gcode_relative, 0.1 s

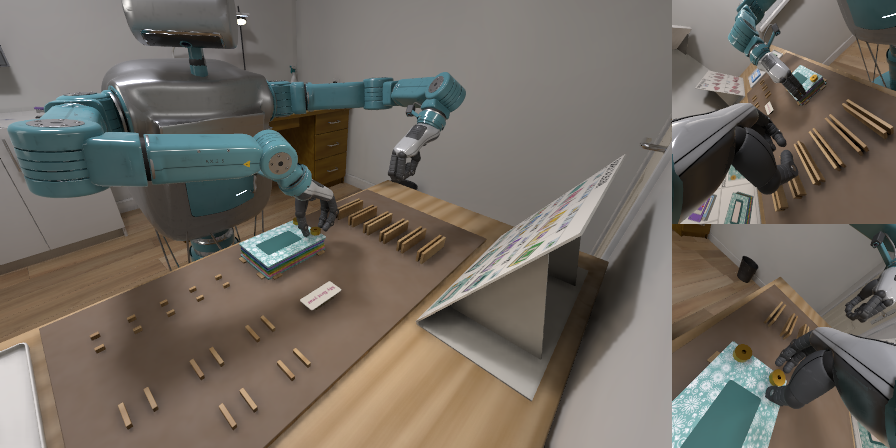R 492 46 863, 0 0 -100, 7 100 0, 33, tips 15 23 124, 24 71 126, 6 71 125. L 572 257 942, 0 0 -100, -1 100 0, 2, tips 18 -35 106, 18 -59 108, 6 -44 74. Base. Camera 932 -350 1230, -59 62 -52, 71 70 4

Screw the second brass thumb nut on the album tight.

T1 G91 G1 X0.0 Y0.0 Z0.0 A-0.1 B0.0 C10.8 S33.2
